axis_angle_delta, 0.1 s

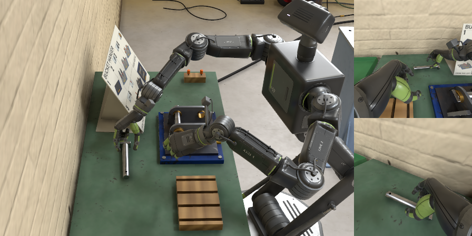R 697 7 912, 6 46 -88, 99 -11 1, 27, tips 15 18 125, 15 77 125, 7 43 74, -10 40 66, -22 39 60. L 557 158 1020, 0 -58 -81, -100 -2 1, 29, tips 15 -16 124, 15 -77 125, 6 -43 74, -10 -40 66, -21 -39 60. Base. Camera 928 1309 2072, -24 -75 -61, -96 28 3

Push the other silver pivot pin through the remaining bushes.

right position: 0.4 0.1 -0.2; rotation: 0.11 0.34 -0.93 3.2; gripper: 2.7; thumb: 0.0 0.0 0.0; middle: 0.0 0.0 0.0; ring: 0.0 0.0 0.0; little: 0.0 0.0 0.0
left position: 0.0 0.0 0.0; rotation: 0.03 -1.00 0.05 0.1; gripper: 3.0; thumb: 0.0 0.0 0.0; index: 0.0 0.0 0.0; middle: 0.0 0.0 -0.1; ring: 0.0 0.0 0.0; little: 0.0 0.0 0.0
base: 0.0 0.0 0.0
